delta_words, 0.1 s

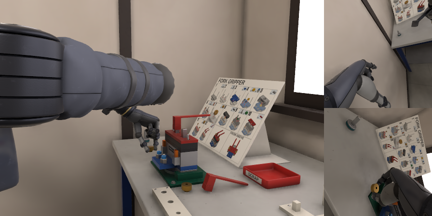R -37 263 881, 26 90 -34, 79 0 61, 8, tips 15 31 124, 16 62 125, 6 45 63, -10 43 55, -22 42 50. L -488 122 988, 0 100 0, -60 0 -80, 72, tips 15 12 123, 16 -105 124, 6 -44 74, -10 -40 66, -21 -39 60. Base. Camera 308, 0 15 99, 100 0 0

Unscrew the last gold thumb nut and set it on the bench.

R left 4 down 11 away 2 tipaway 0 close 8t501513496i501488496m500500500r500500500l500500500 L near 1 close 1t500500500i500500500m500500500r500500500l501500500 B500500500
